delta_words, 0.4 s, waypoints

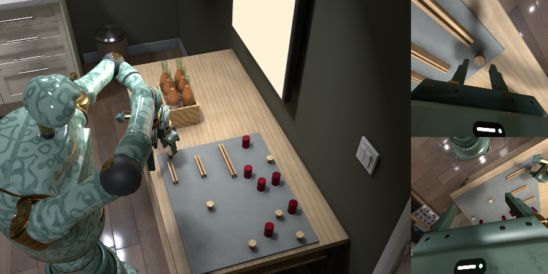R -175 980 949, 0 100 0, -2 0 100, 110. L -161 1275 1259, 12 99 13, -73 0 69, 46. Base. Camera 2161, -1 69 72, 100 1 0

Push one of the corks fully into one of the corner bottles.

R right 0 L left 1 down 21 B500500500
